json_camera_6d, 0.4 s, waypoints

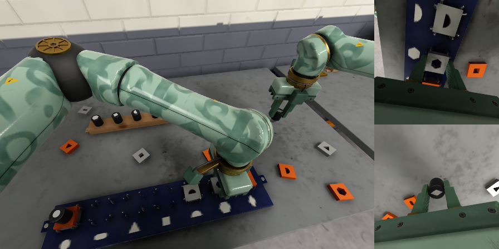R 304 -38 509, 0 65 76, 100 6 -5, 29. L 85 153 393, 0 66 75, -20 -73 65, 39. Base. Head 0 49. Camera 441, 0 -66 -75
{"right": {"position": [0.304, -0.038, 0.509], "rotation": [0.072, -0.754, 0.652, 0.997, 0.056, -0.046], "gripper": 0.029}, "left": {"position": [0.085, 0.153, 0.393], "rotation": [-0.979, 0.151, -0.134, -0.202, -0.733, 0.649], "gripper": 0.039}, "base": [0.000, 0.000, 0.000], "head": [0.001, 0.851]}

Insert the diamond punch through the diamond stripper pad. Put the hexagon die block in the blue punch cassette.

{"right": {"position": [0.304, -0.038, 0.508], "rotation": [0.072, -0.754, 0.652, 0.997, 0.056, -0.046], "gripper": 0.021}, "left": {"position": [0.085, 0.161, 0.402], "rotation": [-0.979, 0.153, -0.133, -0.203, -0.734, 0.649], "gripper": 0.031}, "base": [0.000, 0.000, 0.000], "head": [0.004, 0.851]}
